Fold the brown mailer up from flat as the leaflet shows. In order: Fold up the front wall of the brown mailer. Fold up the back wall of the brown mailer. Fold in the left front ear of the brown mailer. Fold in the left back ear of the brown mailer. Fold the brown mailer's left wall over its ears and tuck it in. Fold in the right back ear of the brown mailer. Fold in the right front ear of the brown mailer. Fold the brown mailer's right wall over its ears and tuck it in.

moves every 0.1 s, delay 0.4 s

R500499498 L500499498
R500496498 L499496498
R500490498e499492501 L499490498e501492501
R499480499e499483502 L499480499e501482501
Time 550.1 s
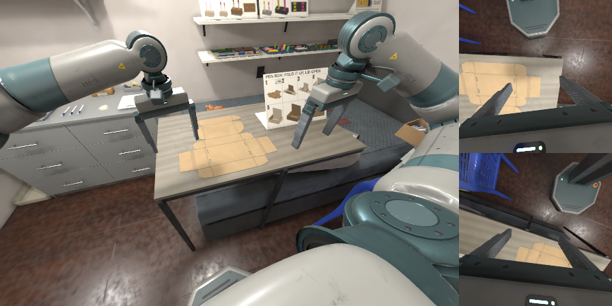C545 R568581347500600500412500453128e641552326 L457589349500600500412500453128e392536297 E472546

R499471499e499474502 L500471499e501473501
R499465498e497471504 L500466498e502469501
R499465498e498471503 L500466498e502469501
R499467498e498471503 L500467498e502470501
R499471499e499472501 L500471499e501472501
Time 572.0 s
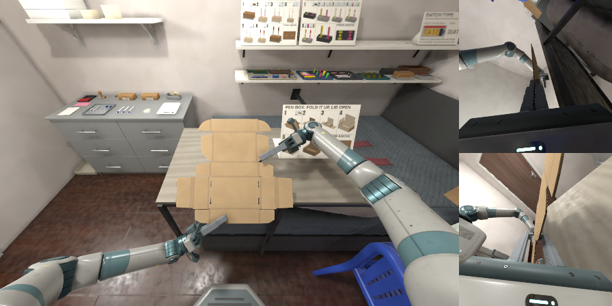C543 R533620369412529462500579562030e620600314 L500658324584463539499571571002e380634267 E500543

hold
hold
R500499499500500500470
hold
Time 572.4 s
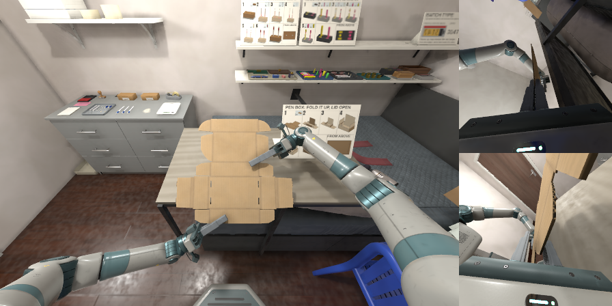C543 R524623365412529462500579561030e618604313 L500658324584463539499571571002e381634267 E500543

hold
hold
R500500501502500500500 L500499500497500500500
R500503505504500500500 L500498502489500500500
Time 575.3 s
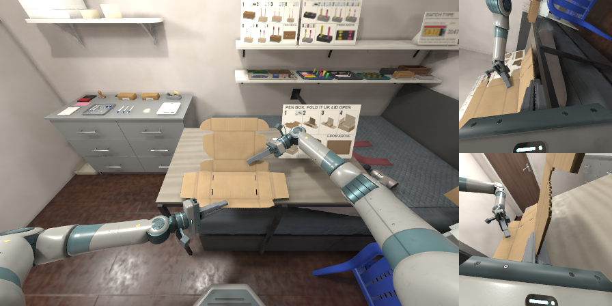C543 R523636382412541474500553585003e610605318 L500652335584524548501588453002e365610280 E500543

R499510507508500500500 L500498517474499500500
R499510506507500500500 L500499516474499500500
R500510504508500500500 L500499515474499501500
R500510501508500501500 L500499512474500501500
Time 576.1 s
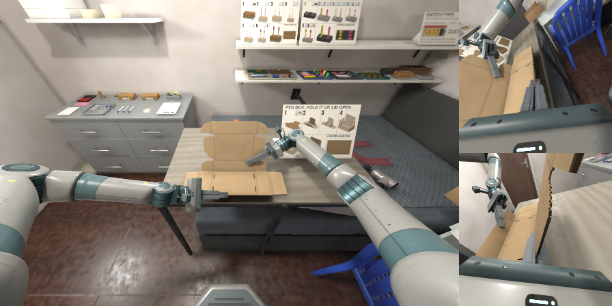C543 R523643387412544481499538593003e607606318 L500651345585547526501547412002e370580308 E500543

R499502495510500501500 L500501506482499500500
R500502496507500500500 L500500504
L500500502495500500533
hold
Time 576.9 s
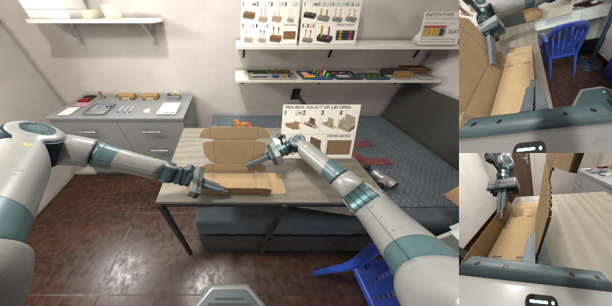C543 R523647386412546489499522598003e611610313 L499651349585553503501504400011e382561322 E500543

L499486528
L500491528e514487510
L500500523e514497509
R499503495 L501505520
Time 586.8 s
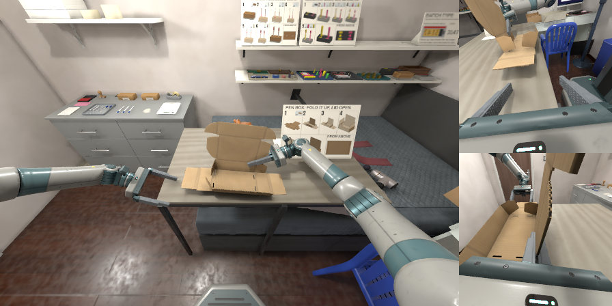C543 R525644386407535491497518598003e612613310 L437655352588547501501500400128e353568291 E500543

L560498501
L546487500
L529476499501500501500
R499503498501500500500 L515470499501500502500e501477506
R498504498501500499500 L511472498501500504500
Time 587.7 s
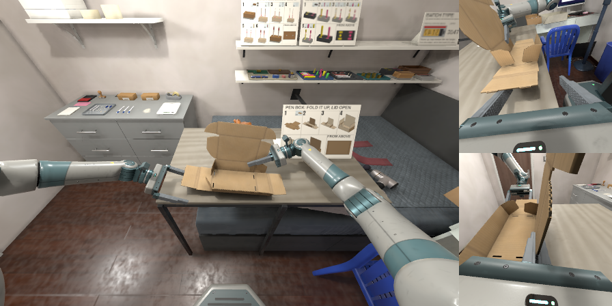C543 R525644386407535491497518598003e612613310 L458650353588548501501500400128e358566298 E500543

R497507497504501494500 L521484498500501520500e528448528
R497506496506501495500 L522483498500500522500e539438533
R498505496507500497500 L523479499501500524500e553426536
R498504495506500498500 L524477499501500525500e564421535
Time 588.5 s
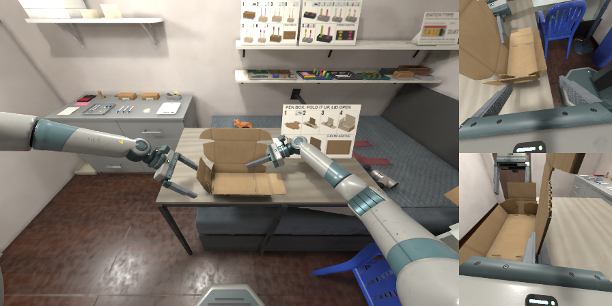C543 R524647385411546493499512599003e615611310 L469638352568574500501500400128e370536311 E500543

R499504495507500500500 L518506499509496517500e558477515
L517510500510495514500e554486514
L517512500511495513500e553492514
L518516500512494512500e548504516
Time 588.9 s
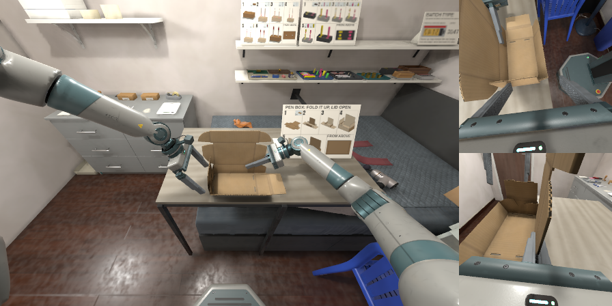C543 R523647384412548497499505600003e617612308 L477631353545589501501501400128e394511320 E500543

L519521501514492513500e540522522
L520525503515489511500e532540526
L521526505515485510500e528553529
L521524505512482507500e526555526
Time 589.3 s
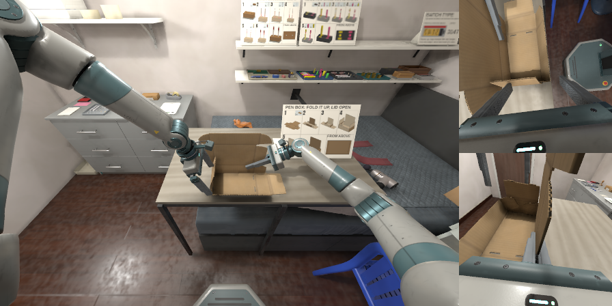C543 R523647384412548499499499600003e618613306 L483633353528595512505511401128e413503325 E500543

L521520504508480504500e523553522
L521515503504479501500e518547516
L522511503501479498500e509546513
L521508504499479495500e503541510
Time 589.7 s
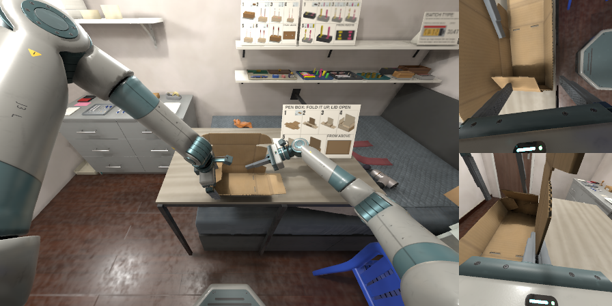C543 R523647384412548500499499600003e618613307 L489640354512595530513528405128e425512332 E500543

L519506505499478493500e503532507
L517505504498479491500
L514505505497480490500
L510503506497481491500
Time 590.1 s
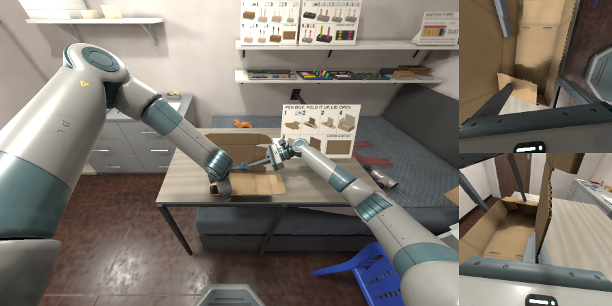C543 R523647384412548500499499600003e618613307 L496645355501592539533536413128e432528338 E500543

R498504498500501501500 L507502506496482492500
L507504504495485494500
L507509502492489497500
L506513501489493500500
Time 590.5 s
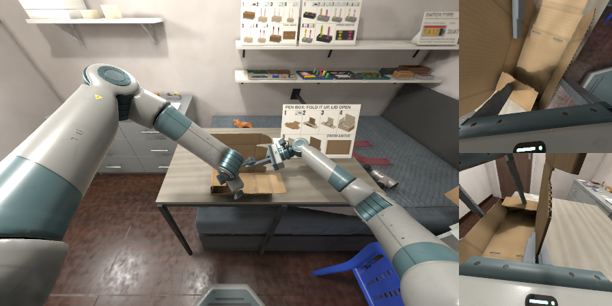C543 R523647384412548499498499600003e618613307 L502646357498593538556532423128e433536340 E500543

L503517500487495502500
R498504499499501501500 L498519500485496504500
R498504499498501501500 L493519500483495506500
L490516500482495507500
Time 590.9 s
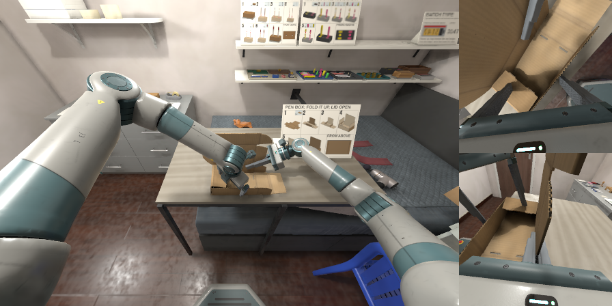C543 R523647384412548499498498600003e618613307 L505647358498594533570525433128e434540341 E500543

R498504499 L488513500480495508500
L486508500483496507500e508514501
R499504498499499501500 L484505500e503509501
L483502499e495502500
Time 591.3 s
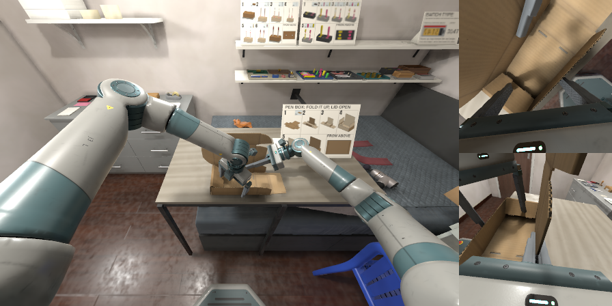C543 R523647384412548500499499600003e618613307 L505652359493598518572517433128e436544342 E500543

L482500499498499501500e491500500
R499504497 L481499499
L481498500
L480499500
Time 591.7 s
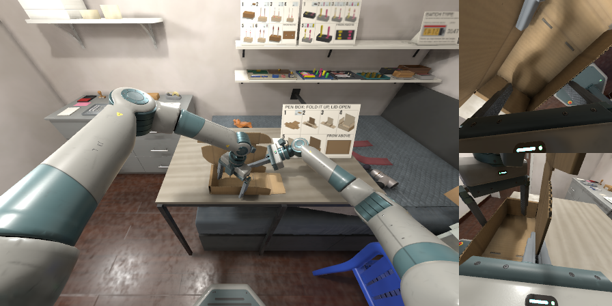C543 R523647384412548500500500600003e618613307 L502656358485599498574510434128e439549342 E500543

L478499499
L479499499
L482500499
L490500499
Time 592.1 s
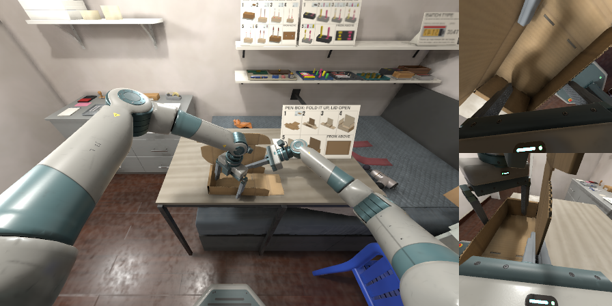C543 R522648384412547500501500600003e617614306 L499657358485599497573509433127e436549342 E500543

L499496499499497499500
L502493499500497497500
L502489499502498493500
L500488499503498491500
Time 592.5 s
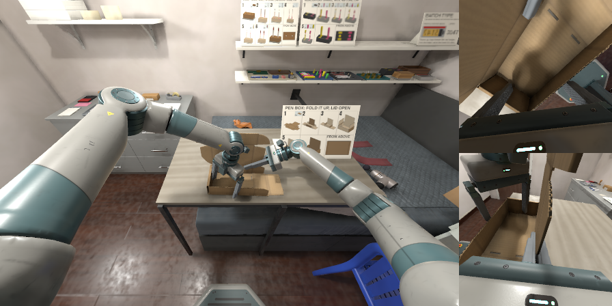C543 R521648384412548500501500600003e617614306 L495656358485599498573510432127e433548341 E500543

L498489500503499489500
L496495500501499491500
L494502501500499494500
L493509500
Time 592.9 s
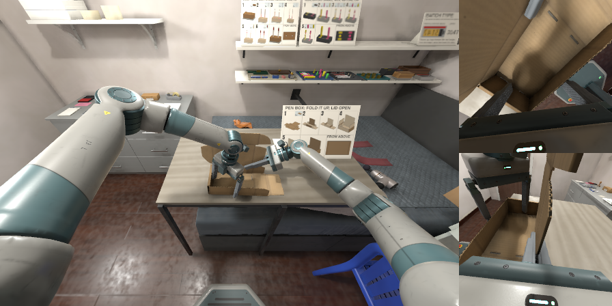C543 R522647384411546500500500600003e617614306 L496654358488599498574508433127e431547341 E500543

L494514500
L494513499
L494511499
hold
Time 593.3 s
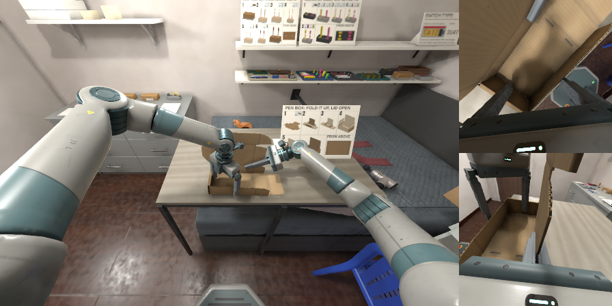C543 R522647384411545500500500600003e617614306 L497652358500600500574500433127e423547340 E500543

hold
hold
hold
L500501498
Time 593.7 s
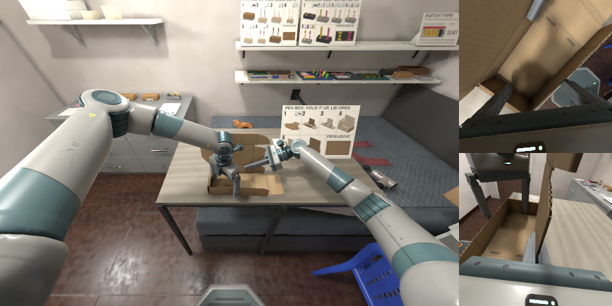C543 R522648384412548501501500600003e617614307 L496655359499600501574501433127e423549340 E500543

L504497496499499498500
L505496495501504494500
L505495494503510489500
L503496494505515485500
L503497493506517483500
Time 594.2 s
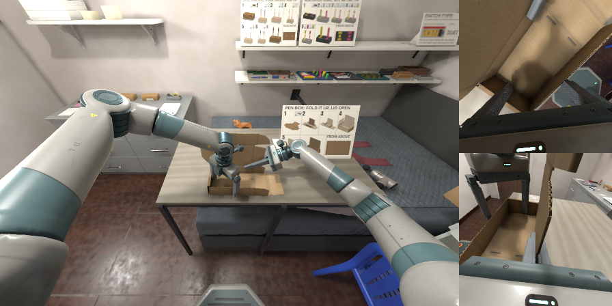C543 R522648384412548501501500600003e617614307 L496655359499600502574502433127e424549340 E500543

L502498493507518483500e461510489
L503499492507518483500e462512488
L503500492506518483500e462514487
L502500492506518483460
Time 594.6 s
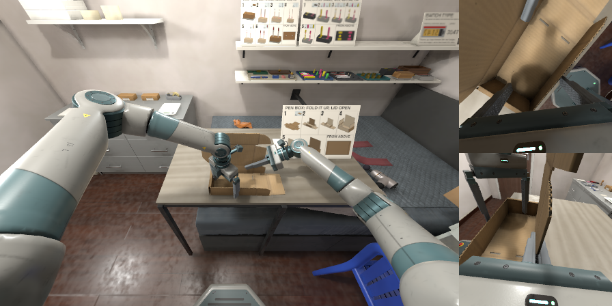C543 R523648384412547499499500600003e617613307 L498654357508600504569498427128e418549339 E500543

L502501491505519483460
L501498493506518483460
L502497492507518483460
L502497493507518483460
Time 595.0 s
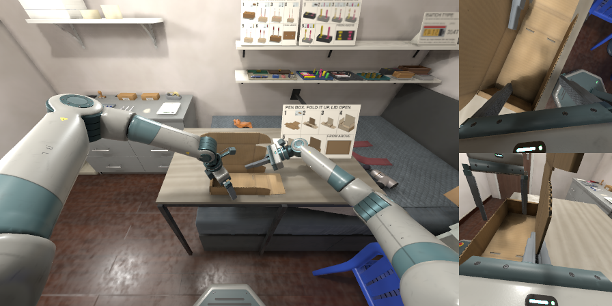C543 R523647384412548499500500600003e618613307 L499652356526596510552495415128e406550335 E500543

L503497493507518483478
L502497493507518483500
L502497493507517483500
L502497493507516484500
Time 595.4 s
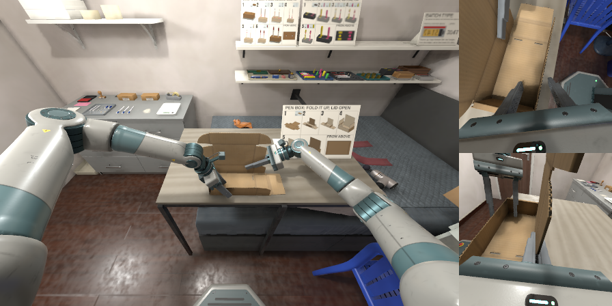C543 R523647384412547499499500600003e618613307 L499653353546589509532493405052e394557330 E500543

L502498495506512488500
hold
hold
L501499499
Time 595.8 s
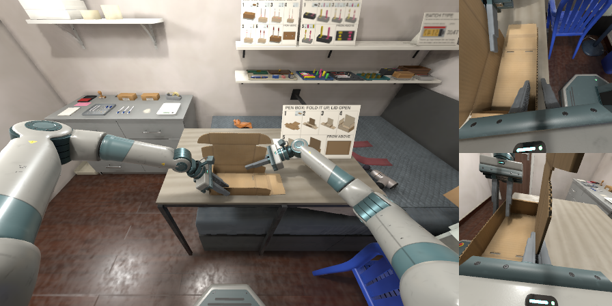C543 R523647384412547499499500600003e618613307 L500652351563578504511497401030e385562324 E500543

hold
L501499499500500500470
hold
hold
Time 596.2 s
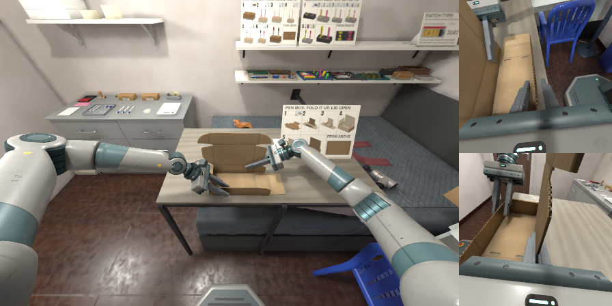C543 R523647384412547499499500600003e618613307 L501652350571571501500501400030e381568321 E500543

hold
R501504498500500500537
hold
hold
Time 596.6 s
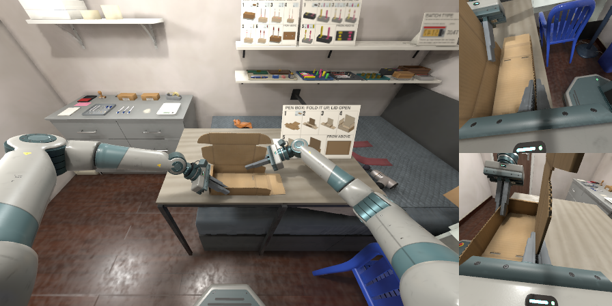C543 R523647384412547499499500600003e618613307 L501652350571571501500501400002e381568321 E500543

hold
R503497498
R516491499500500499500
R532483500
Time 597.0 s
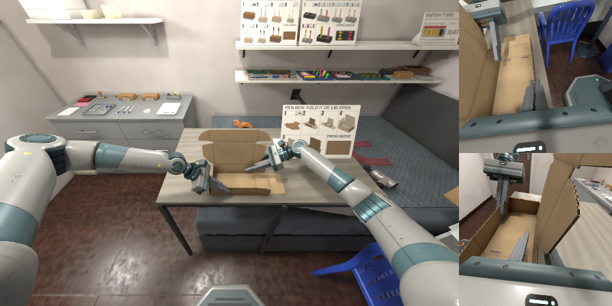C543 R523649383412547499499501600040e618614306 L501652350571570501500501400002e381568320 E500543

R546475500500500498500
R552472499 L500499499
R553471499501500498500
R552474501500500498460
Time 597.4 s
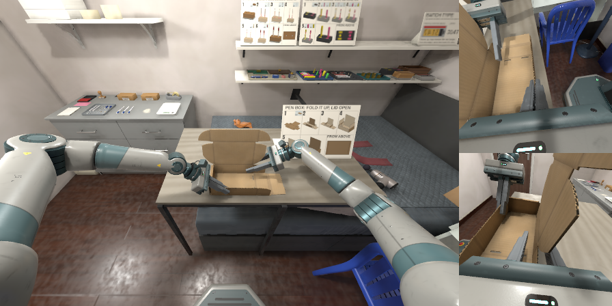C543 R524648383412547499499501600040e618613306 L501652350571571501500501400002e381568320 E500543

R547486509
R539502517
R516521518500499500500
R493534514
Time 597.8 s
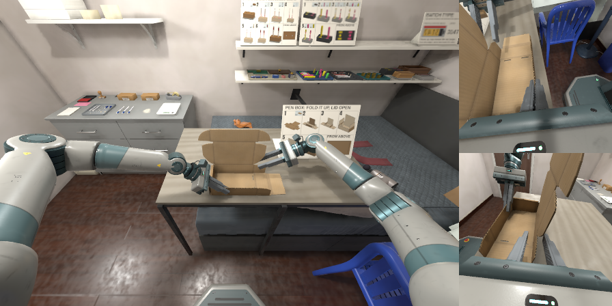C543 R540640384413549499499500600040e627607303 L501652350571571501500501400002e381568320 E500543

R472541505
R465541498
R472529491
R484515485
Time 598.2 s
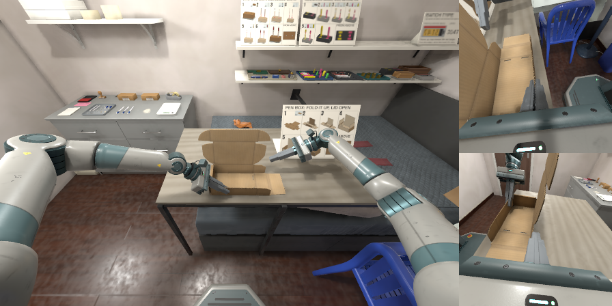C543 R553639388413550499499500600000e628603305 L501652350571571501500501400002e381568321 E500543

R494504478
R498499473
R494498468
R487498467
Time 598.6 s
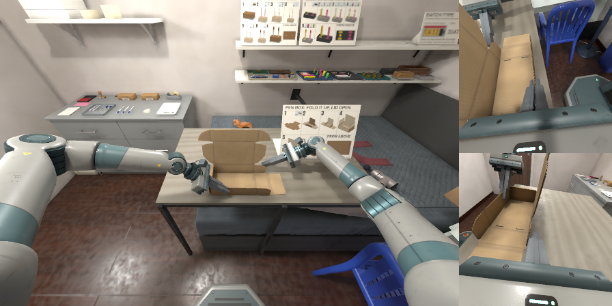C543 R544651389413550498498500600000e621609306 L501652350571570501500501400002e381568320 E500543

R479499471
R472499476
R471499485
R472498492
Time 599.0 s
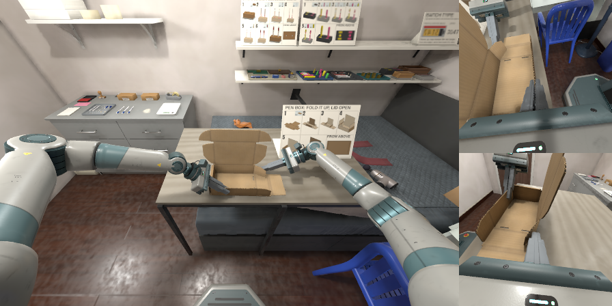C543 R543653382414550499499500600000e626611301 L501652349571571500499501400002e381568320 E500543

R474498499500500500500
R475498504
R477499508
R480500511
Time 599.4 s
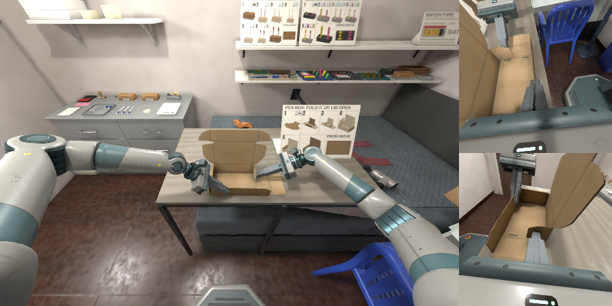C543 R535653374414550499499500600000e628614296 L501652350571571501500501400002e381568320 E500543

R485500513
R489500512
hold
R497499503
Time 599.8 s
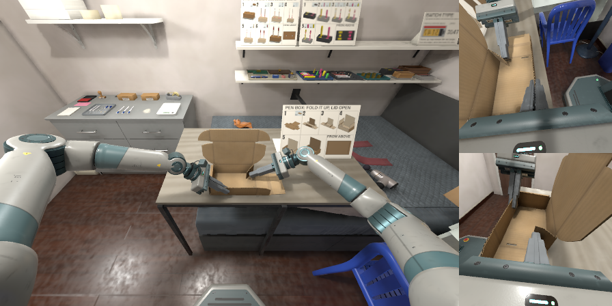C543 R527652374414550499499500600000e624615299 L500652350571571501501501400002e381568320 E500543

hold
hold
hold
hold
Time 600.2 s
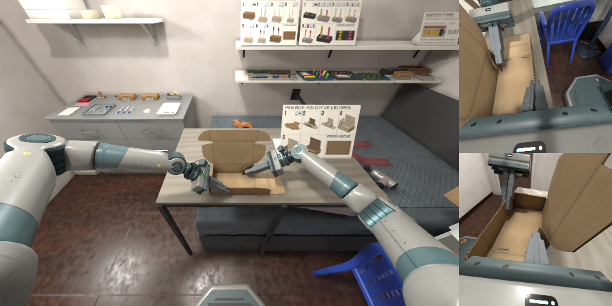C543 R523653378414550499499500600000e620615303 L501652350571571501501501400002e381568320 E500543

L500500497
hold
hold
hold
L499500498
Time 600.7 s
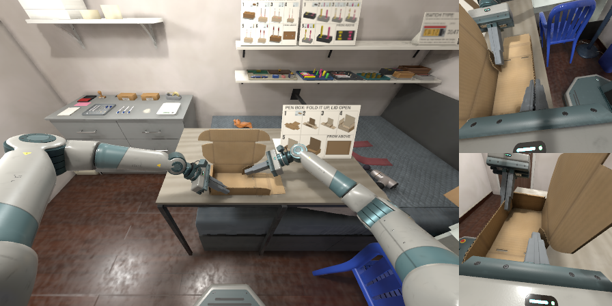C543 R523653378414551499499500600000e620615303 L501652350571571502501501400002e381568320 E500543

hold
hold
R512489484 L500500498
R524479470
R540471464
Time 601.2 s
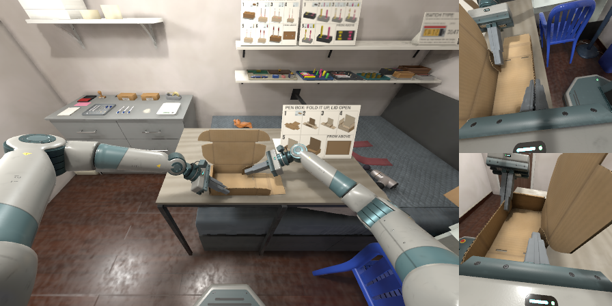C543 R523653378414550499499500600000e620615303 L501652350571570502501501400002e381568320 E500543

R549470467
R557478471 L500500499500500501500
R560488471
R555499464
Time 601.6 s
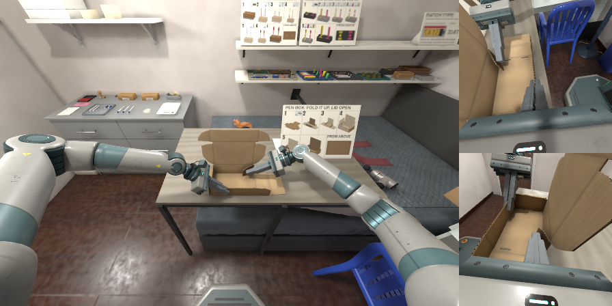C543 R526650375414551499499500600000e624614300 L501652349571570501500501400002e381568320 E500543

R545505456 L500500499
R525512447
R504516445
R478522459
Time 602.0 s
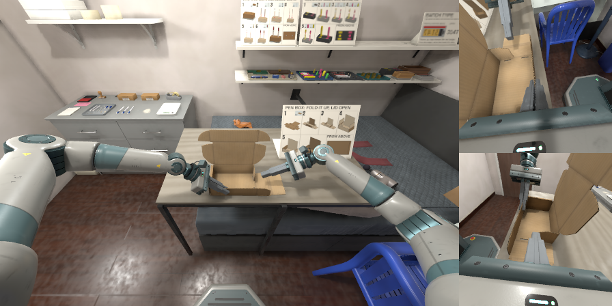C543 R543643365414551500500500600000e639608289 L500652350571570501500501400002e381569320 E500543

R461524480
R464519499
R477510511
R493502519
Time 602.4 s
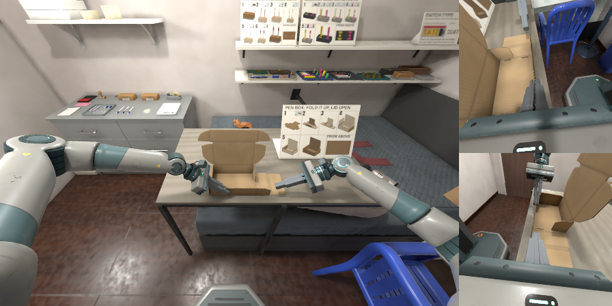C543 R554646350414551500500500600000e649605274 L500652350571570501501501400002e380569320 E500543

R498499524
R495499528
R487498530
R478498527
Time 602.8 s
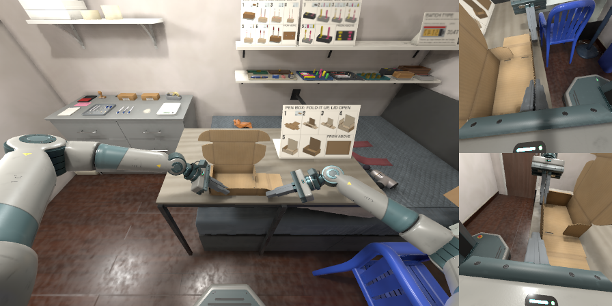C543 R544653347414550499499500600000e646610274 L501652350571570501500501400002e381569320 E500543

R472498521
R471498512
R473498505
R474499499
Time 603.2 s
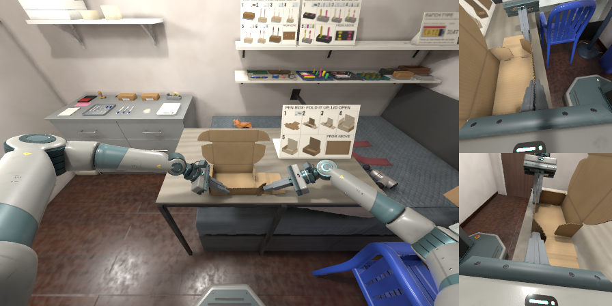C543 R542653355414550499499500600000e641612281 L500652350571570502501501400002e381568321 E500543

R475499495
R477500490
R480500488
R485500486
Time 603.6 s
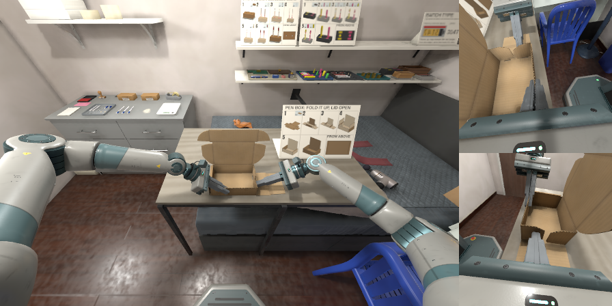C543 R533652360414551499499500600000e635615287 L500652350571570502501501400002e381568320 E500543

R489500487
R494499491
R500497497
R513488511500500502500
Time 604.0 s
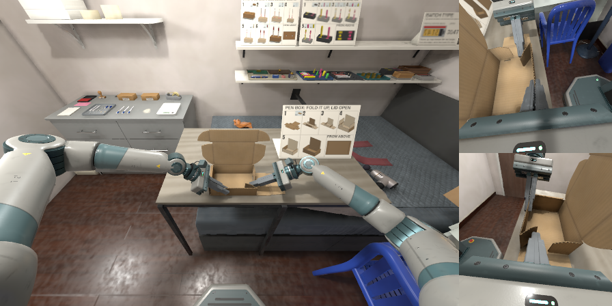C543 R526652358414551499499500600000e633616289 L500652350571570502501501400002e381568320 E500543

R528478524500500504500
R544471528
R554471523
R561478514 L499499500500500499500
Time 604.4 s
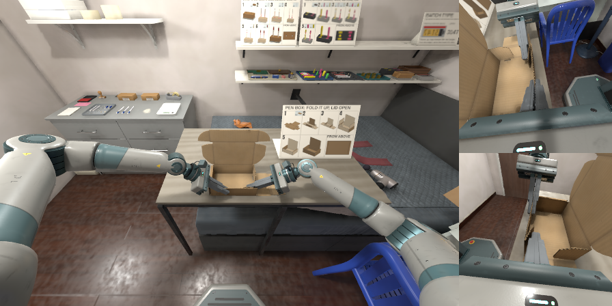C543 R523653355414551499499500600000e633617288 L500652350571570501500501400002e381568320 E500543

R565486507 L498498500500500497500
R568496501 L498496500500500495500
R569503498 L498495499500500493500
R567512496 L498494498500500493500
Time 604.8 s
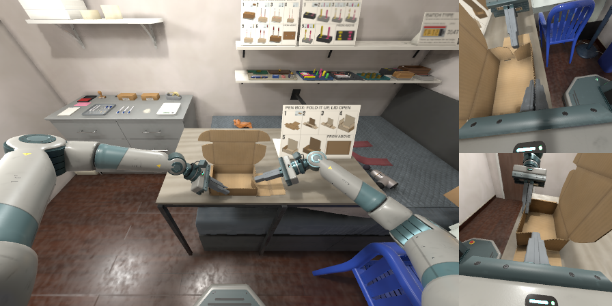C543 R535645363412548499499500600000e635613289 L500652349571570501500501400002e381568320 E500543

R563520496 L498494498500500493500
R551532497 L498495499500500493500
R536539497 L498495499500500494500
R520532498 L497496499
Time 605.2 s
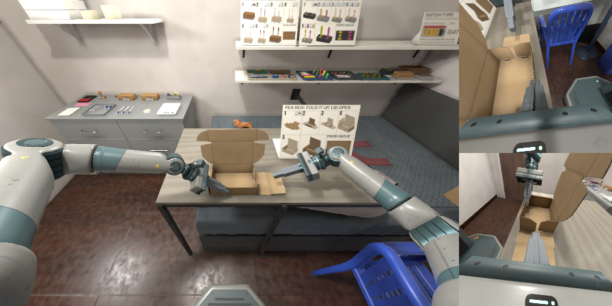C543 R557643365412547499499500600000e642607284 L500651350574568501500501400002e378571318 E500543

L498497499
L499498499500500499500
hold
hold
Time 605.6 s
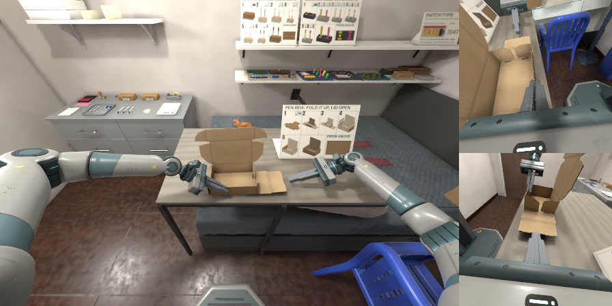C543 R575651365412547499499500600000e644607281 L499650350578562501500501400004e375576314 E500543

hold
hold
hold
R499499500 L499499499
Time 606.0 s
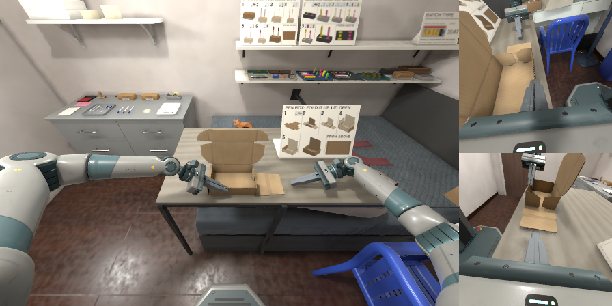C543 R577656364412547499499500600000e643609281 L499649350579561501500501400002e374577313 E500543

hold
hold
L499499499
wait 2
L500500499
L500502499500499501515
L500502499500499501514
